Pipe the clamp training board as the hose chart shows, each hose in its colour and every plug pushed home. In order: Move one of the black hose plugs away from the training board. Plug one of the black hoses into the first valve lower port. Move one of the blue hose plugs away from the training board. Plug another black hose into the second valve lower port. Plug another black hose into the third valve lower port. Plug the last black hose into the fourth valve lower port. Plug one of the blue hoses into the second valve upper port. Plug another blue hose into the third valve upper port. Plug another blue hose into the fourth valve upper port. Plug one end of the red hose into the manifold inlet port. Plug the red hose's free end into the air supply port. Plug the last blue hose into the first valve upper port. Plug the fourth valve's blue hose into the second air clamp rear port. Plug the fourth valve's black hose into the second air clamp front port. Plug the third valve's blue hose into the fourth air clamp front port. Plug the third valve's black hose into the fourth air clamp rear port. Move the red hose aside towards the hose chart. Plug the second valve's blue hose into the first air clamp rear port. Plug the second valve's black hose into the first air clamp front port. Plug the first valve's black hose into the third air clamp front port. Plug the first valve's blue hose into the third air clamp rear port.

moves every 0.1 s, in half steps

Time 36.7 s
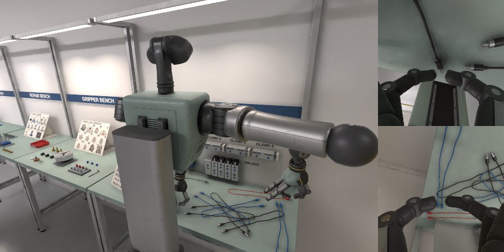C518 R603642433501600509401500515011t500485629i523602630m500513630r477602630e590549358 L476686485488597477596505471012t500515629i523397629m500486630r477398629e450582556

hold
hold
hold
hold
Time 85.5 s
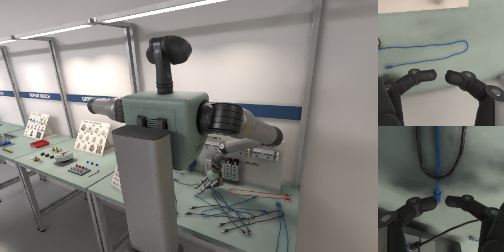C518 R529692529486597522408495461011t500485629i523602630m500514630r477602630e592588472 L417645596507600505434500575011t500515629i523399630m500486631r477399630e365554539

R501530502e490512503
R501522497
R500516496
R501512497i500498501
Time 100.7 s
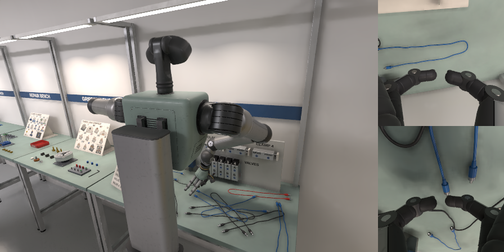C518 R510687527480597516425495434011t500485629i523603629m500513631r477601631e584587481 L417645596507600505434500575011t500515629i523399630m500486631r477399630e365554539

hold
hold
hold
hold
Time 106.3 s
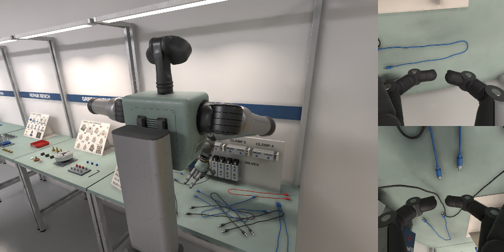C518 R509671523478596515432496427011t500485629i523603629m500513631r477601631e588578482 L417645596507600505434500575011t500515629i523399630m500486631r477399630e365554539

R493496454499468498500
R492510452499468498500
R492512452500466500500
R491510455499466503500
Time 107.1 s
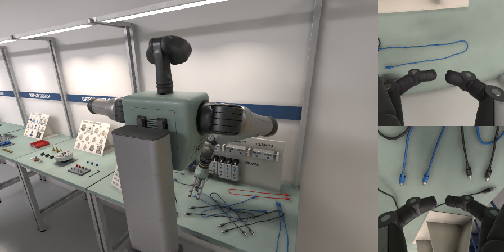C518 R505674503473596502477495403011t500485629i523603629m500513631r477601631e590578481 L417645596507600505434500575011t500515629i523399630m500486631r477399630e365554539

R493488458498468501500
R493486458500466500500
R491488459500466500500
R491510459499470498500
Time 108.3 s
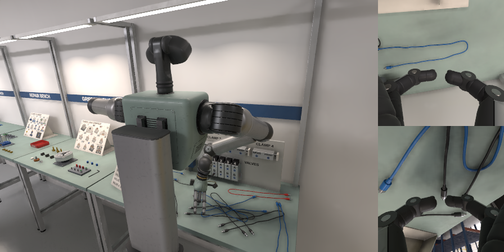C518 R502687491475596492512495401011t500485629i523603629m500513631r477601631e585585481 L417645596507600505434500575011t500515629i523399630m500486631r477399630e365554539

hold
hold
hold
hold
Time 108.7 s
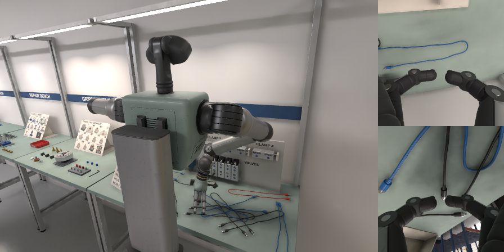C518 R502687491475596492512495401011t500485629i523603629m500513631r477601631e585585481 L417645596507600505434500575011t500515629i523399630m500486631r477399630e365554539

hold
hold
hold
hold
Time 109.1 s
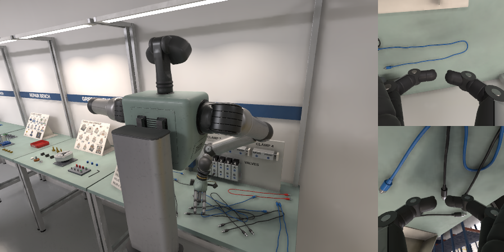C518 R502687491475596492512495401011t500485629i523603629m500513631r477601631e585585481 L417645596507600505434500575011t500515629i523399630m500486631r477399630e365554539

hold
hold
R497508490500504500500
R492518486500510500500
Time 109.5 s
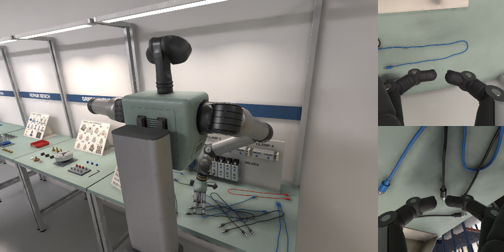C518 R502688490475596492510494401011t500485629i523603629m500513631r477601631e585585481 L417645596507600505434500575011t500515629i523399630m500486631r477399630e365554539

R491528484502512499500
R492532486502510499500
R498528492500506500500
R500522496
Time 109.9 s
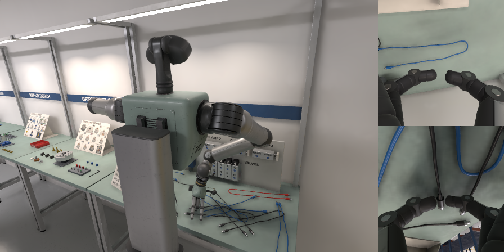C518 R501695488475597494503495400011t500485629i523603629m500513631r477601631e583591479 L417645596507600505434500575011t500515629i523399630m500486631r477399630e365554539

R501516497
R499512498
R501508497
hold
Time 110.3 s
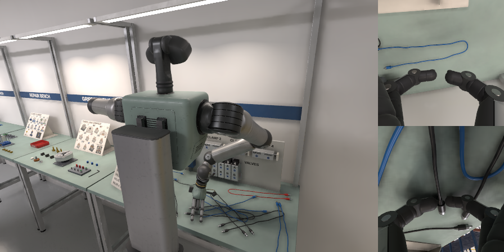C518 R500697488474596494503495400010t500486628i523603629m500513630r477601631e583592478 L417645596507600505434500575011t500515629i523399630m500486631r477399630e365554539

hold
Rt500502501m500497500
Rt500503501m500495500
R503504496500500500500
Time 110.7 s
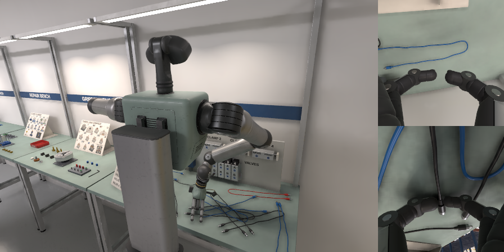C518 R500697488474597494503495400005t500487627i523603629m500510630r477601631e583592478 L417645596507600505434500575011t500515629i523399630m500486631r477399630e365554539

Rt500503501m500495500
Rt500500501m500497499r500501499
R502504495t500505497i500497503m500490494r500499501
Rt500510494i500494505m500484489r500496504
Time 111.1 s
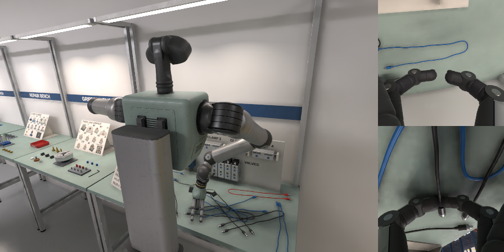C518 R500697488474597494503495400000t500489627i523602630m500506629r477600632e583592478 L417645596507600505434500575011t500515629i523399630m500486631r477399630e365554539

Rt500511494i500492506m500483488r500493505
Rm500486491r500492506
Rt500509496m500486492r500494505
Rr500493504
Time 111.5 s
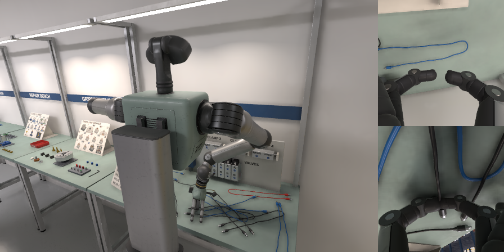C518 R500697488475597493503494400000t500492626i523600631m500503628r477592638e583592478 L417645596507600505434500575011t500515629i523399630m500486631r477399630e365554539

Ri500494505m500485491r500493504
Rt500510495i500494505r500495503
R500500500r500493504
R500492500m500484490
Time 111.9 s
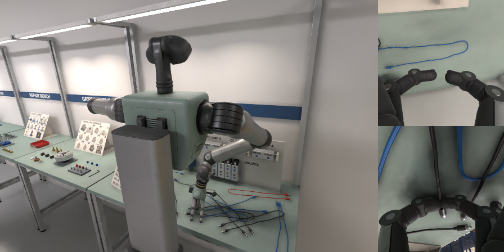C518 R500697488475597493503494400000t500492627i523599632m500504629r477584642e583592478 L417645596507600505434500575011t500515629i523399630m500486631r477399630e365554539

R500478500
R502460499i500494505r500497501
R503446496t500507497i500493505m500489494r500497501
R504428500500502500500t500504498m500493496r500497501e515456515
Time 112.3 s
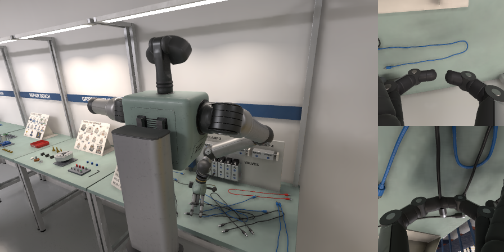C518 R501689488474597494503495400000t500492627i523593637m500504629r477580644e585588479 L417645596507600505434500575011t500515629i523399630m500486631r477399630e365554539

R506410503500506500500i500494504r500497501e518444517
R514420513502516499500t500505497i500494504m500491495r500499501
R524442523502528499500t500507496m500489493
R531468531502534499500m500488493
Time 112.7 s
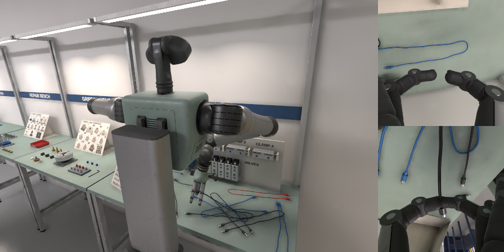C518 R504672493474597499487496401000t500492628i523585642m500504629r477578645e590578480 L416645596507600505434500575011t500515629i523399630m500486631r477399630e365554539

R533486532502536499500t500505498i500499500m500492496r500499500
R532498533502536499500i500501499
R532504533501536497500i500500499
R532506533501536497500i500498501m500492495
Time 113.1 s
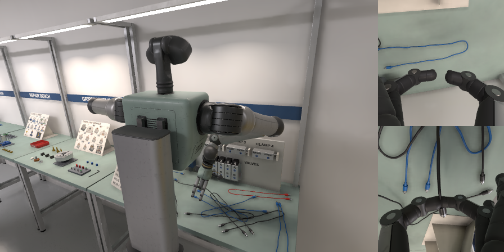C518 R511672500477597507461497408000t500492628i523584642m500504630r477577645e594577476 L417645596507600505434500575011t500515629i523399630m500486631r477399630e365554539

R530506534504536498500i500496502
R532506533504536498500i500495502
R531506531501536497500
R529502532500536500500i500497501e504494498
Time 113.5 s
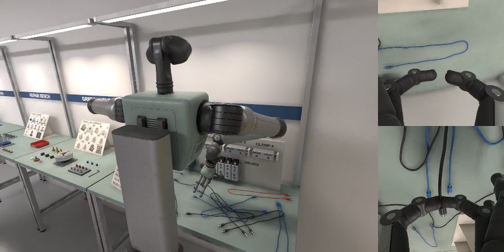C518 R518673508481597514437499422000t500492628i523579644m500504630r477577645e596578473 L417645596507600505434500575011t500515629i523399630m500486631r477399630e365554539

R527498533502536499500i500498501
R525494530502536499500
R520492523501536502500
R517492518501536502500
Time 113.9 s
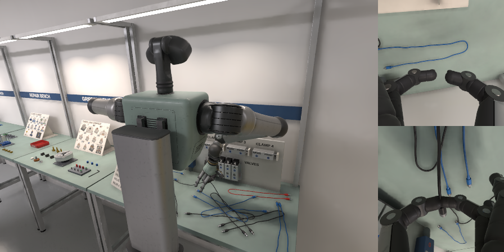C518 R523672515485597519418499443000t500492628i523578645m500504630r477577645e597577472 L417645596507600505434500575011t500515629i523399630m500486631r477399630e365554539

R516494516502536499500
R515494515502536499500
R514492513500536500500
R514492513502536499500
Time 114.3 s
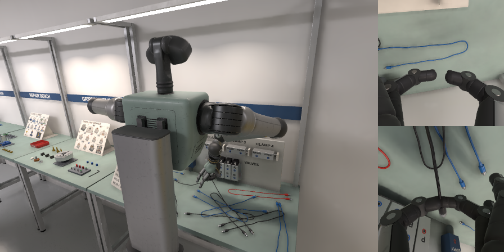C518 R526671519491597523405499468000t500492629i523577645m500504630r477577645e597578473 L417645596507600505434500575011t500515629i523399630m500486631r477399630e365554539

R514494513502536499500
R514496513502536499500
R514496513502536499500
R514496513500536500500e488498516
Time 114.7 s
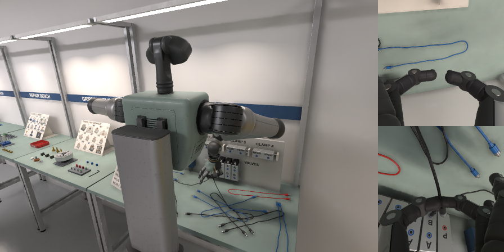C518 R530670522498597525400500495000t500492629i523577645m500504630r477577645e595579474 L417645596507600505434500575011t500515629i523399630m500486631r477399630e365554539

R515496515500538500500
R516500516502538499500
R517504518501536497500
R521514525501534497500
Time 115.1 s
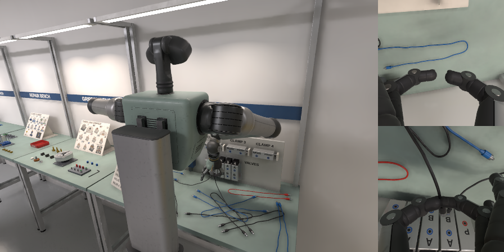C518 R533671527506597525403500523000t500492629i523577645m500504630r477577645e592579477 L417645596507600505434500575011t500515629i523399630m500486631r477399630e365554539

R524526532500532500500
R526538536500524500500
R525546539502512499500
R519544531t500506496m500490494
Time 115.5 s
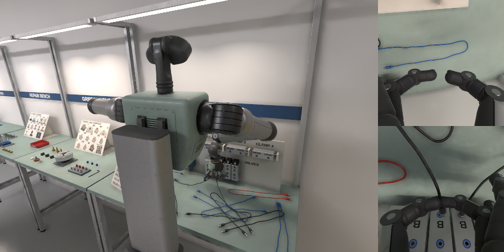C518 R539680536510597524407501537000t500492629i523577645m500504630r477577645e588583479 L417645596507600505434500575011t500515629i523399630m500486631r477399630e365554539

R514532522t500507495m500488492r500501500
R508518511t500508495
Rt500505497m500492495r500499500
Rr500499500
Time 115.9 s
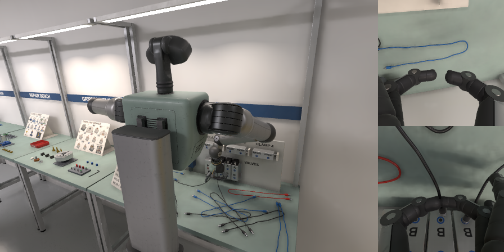C518 R540684538510597524407501537000t500492628i523578645m500504630r477577645e587585479 L417645596507600505434500575011t500515629i523399630m500486631r477399630e365554539

hold
hold
R511496503
R518494508
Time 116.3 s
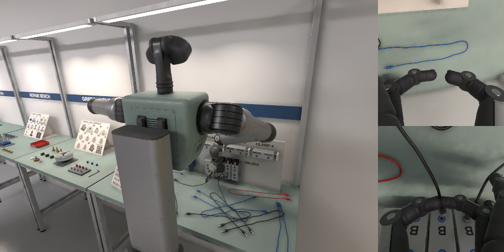C518 R541683539510596524407501537000t500492628i523578645m500504630r477577645e587585479 L417645596507600505434500575011t500515629i523399630m500486631r477399630e365554539

R515498510e500490504
R509504509
R507502510
R507500510
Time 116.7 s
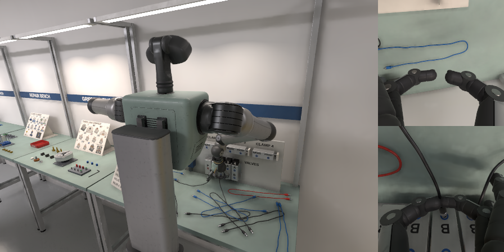C518 R544684541510597524407501537000t500492628i523578645m500504630r477577645e587584479 L417645596507600505434500575011t500515629i523399630m500486631r477399630e365554539

R504498507m500491494
Rt500507496m500489493r500501500
R503498505500502500500t500508495m500487491
Rt500509494m500485490
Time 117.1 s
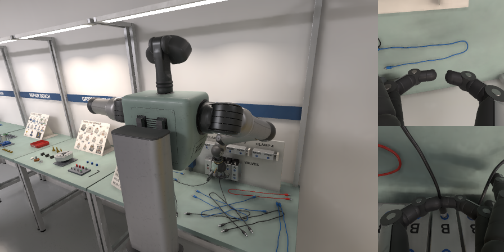C518 R544684542510597524407501537000t500492628i523578645m500504630r477578645e587584480 L417645596507600505434500575011t500515629i523399630m500486631r477399630e365554539

Rt500510493m500484488
Rt500511492m500482487
R502496504
R498494505
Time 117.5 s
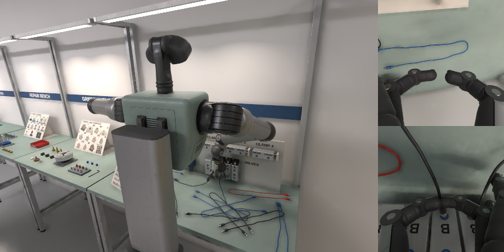C518 R544684542510597524407501537000t500492628i523578645m500504630r477578645e587584480 L417645596507600505434500575011t500515629i523399630m500486631r477399630e365554539

R495492507
R493490508
R495490507
R499492510
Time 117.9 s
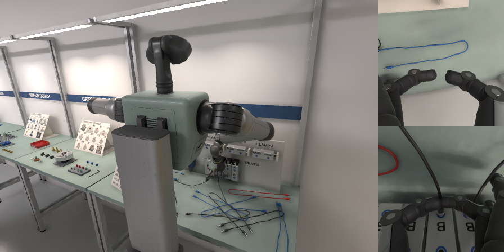C518 R542683542510597523407501537000t500492628i523578645m500504630r477578645e586584481 L417645596507600505434500575011t500515629i523399630m500486631r477399630e365554539

R502494512
R508494519t500511493
R511494521
R513494525503500501500
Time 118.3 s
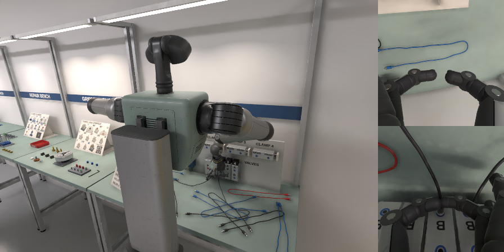C518 R543683544510597523407501537000t500492628i523578645m500504630r477578645e585584481 L417645595507600506434500575011t500515629i523399630m500486631r477399630e365554539

R513494527
R512494526
hold
R513492527
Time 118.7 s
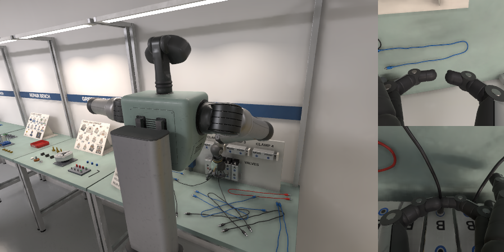C518 R543683544510597523407500537000t500492628i523578645m500504630r477578645e585584481 L416645595507600506434500575011t500515629i523399630m500486631r477399630e365554540

hold
hold
hold
hold
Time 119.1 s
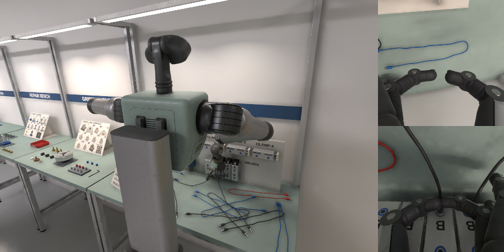C518 R543683544510597523407500537000t500492628i523578645m500504630r477578645e585584481 L416645595507600506434500575011t500515629i523399630m500486631r477399630e365554540

hold
hold
hold
hold
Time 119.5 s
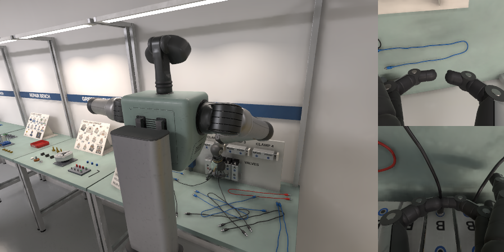C518 R543683544510597523407500537000t500492628i523578645m500504630r477578645e585584481 L416645595507600506434500575011t500515629i523399630m500486631r477399630e365554540

hold
hold
hold
hold
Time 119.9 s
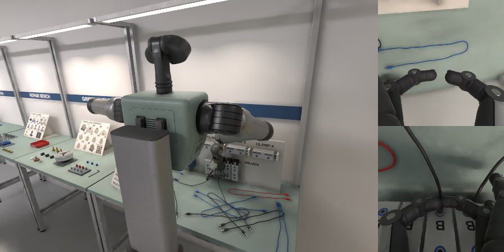C518 R543683544509597523407500537000t500492628i523578645m500505630r477578645e585584481 L416645595507600506434500575011t500515629i523399630m500486631r477399630e365554540

R514492526
hold
hold
hold
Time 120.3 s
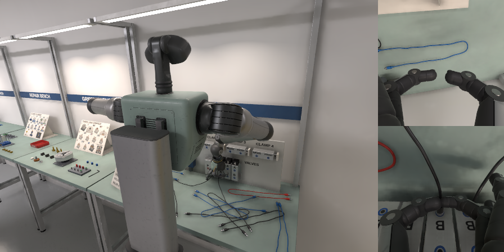C518 R543683544509597523407500537000t500492628i523578645m500505630r477578645e585584481 L416645595507600506434500575011t500515629i523399630m500486631r477399630e365554540

hold
hold
hold
hold
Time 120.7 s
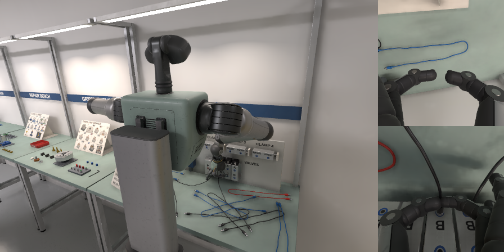C518 R543683544509597523407500537000t500492628i523578645m500505630r477578645e585584481 L416645595507600506434500575011t500515629i523399630m500486631r477399630e365554540

hold
hold
hold
hold
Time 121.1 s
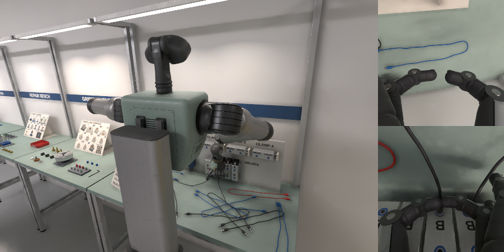C518 R543683544509597523407500537000t500492628i523578645m500505630r477578645e585584481 L416645595507600506434500575011t500515629i523399630m500486631r477399630e365554540

hold
hold
hold
hold
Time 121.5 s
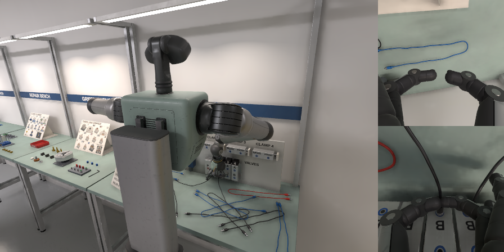C518 R543683544509597523407500537000t500492628i523578645m500505630r477578645e585584481 L416645595507600506434500575011t500515629i523399630m500486631r477399630e365554540

hold
hold
hold
hold
